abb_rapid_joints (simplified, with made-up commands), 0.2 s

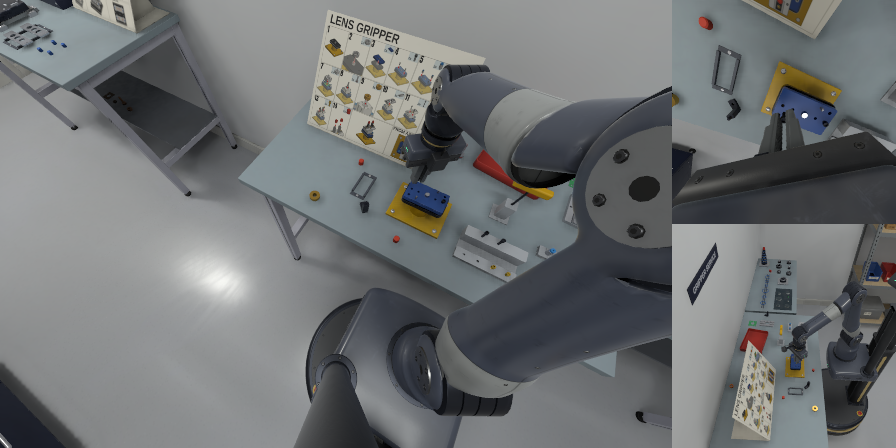R joints -30 21 93 0 66 -10, 404 196 126, 0 -1 -100, 64 -77 0, 9. Torso joints 457. Base. Head 30 64. Camera -6 185 611, 38 22 -90, 50 -87 0
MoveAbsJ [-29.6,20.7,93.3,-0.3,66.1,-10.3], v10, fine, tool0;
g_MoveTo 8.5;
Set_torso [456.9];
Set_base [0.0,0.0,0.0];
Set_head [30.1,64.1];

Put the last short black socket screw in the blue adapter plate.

MoveAbsJ [-29.8,21.6,94.1,0.0,64.2,-10.3], v60, fine, tool0;
g_MoveTo 5.7;
Set_base [0.1,0.0,0.0];
Set_head [30.0,64.0];
